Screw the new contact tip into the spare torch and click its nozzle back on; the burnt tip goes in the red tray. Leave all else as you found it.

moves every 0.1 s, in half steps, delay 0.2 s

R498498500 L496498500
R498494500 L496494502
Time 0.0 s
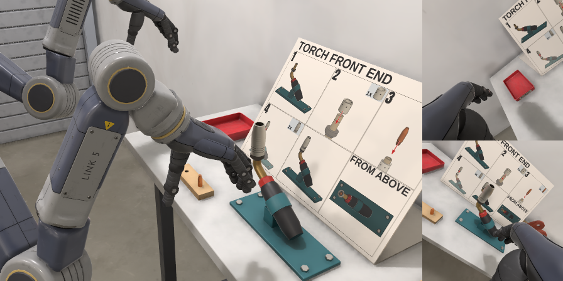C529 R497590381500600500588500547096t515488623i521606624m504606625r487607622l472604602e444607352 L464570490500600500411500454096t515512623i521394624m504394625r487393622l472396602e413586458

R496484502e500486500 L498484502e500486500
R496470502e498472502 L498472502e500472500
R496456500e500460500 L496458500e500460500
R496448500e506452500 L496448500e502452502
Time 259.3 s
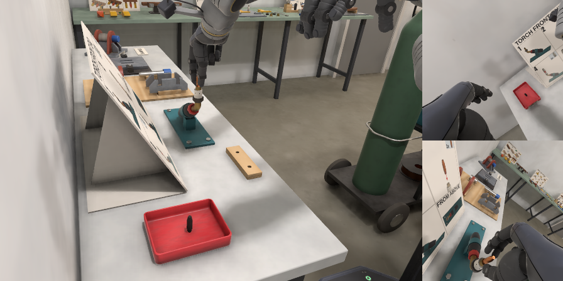C530 R497563430498600504475496597018t515530625i525563626m506564625r490539564l478540557e553501461 L543516351500600500594500533096t515512623i521394624m504394625r487393622l472396602e597532376

hold
Rr500501501l501500501
R504498499500498500500
R504498499500492500500l501499501
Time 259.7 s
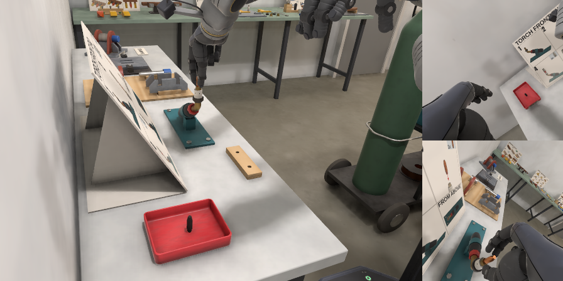C530 R496563430499600504474496597020t515529624i524565626m506565625r490540565l478540559e553501461 L543516350500600500594500533096t515512623i521394624m504394625r487393622l472396602e597532376

R504498499500484500500
R504498499500476500500
R504496499502468500500
R504496497500464502500e510486527
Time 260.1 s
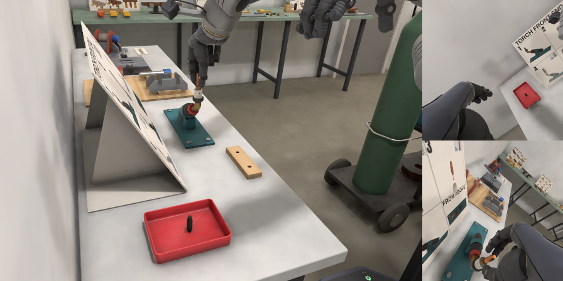C530 R496563430499600504468496595020t515529624i524565626m506565625r490540566l479539560e554501463 L543516350500600500594500533096t515512623i521394624m504394625r487393622l472396602e597532376

R502498500500464502500
R502498500500464500500
R502496500500464500500
R504496497500464500500
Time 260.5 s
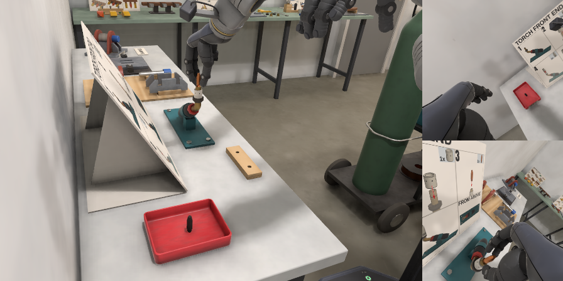C530 R496563430497600504442495582020t515529624i524565626m506565625r490540566l479539560e556499469 L543516350500600500594500533096t515512623i521394624m504394625r487393622l472396602e597532376

R504498497500464500500e516490532
R504498499500464502500
R506498499500464502500
R506498499500464500500
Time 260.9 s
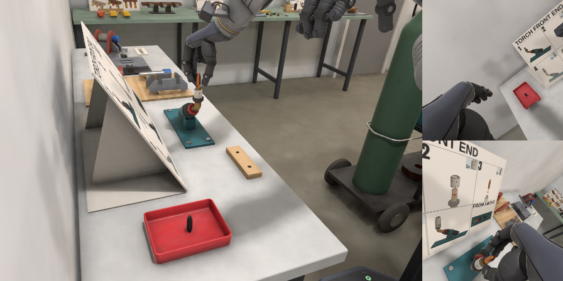C530 R496563430496600503424495565020t515529624i524565626m506565625r490540566l479539560e559497476 L543516350500600500594500533096t515512623i521394624m504394625r487393622l472396602e597532376

R502496500500464500500e520494532
R502496500500464502500
R504498499500464502500
R504498499500464500500
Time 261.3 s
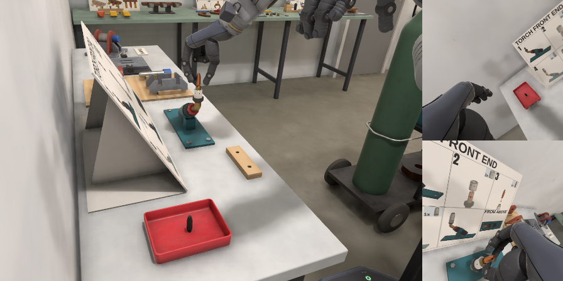C530 R497562430495600502408494538020t515529624i524565626m506565625r490540566l479539560e564496484 L543516350500600500594500533096t515512623i521394624m504394625r487393622l472396602e597532376

R504498499500464500500
R504498499500464502500e522502527
R504498499498464502500
R504498501498464500500
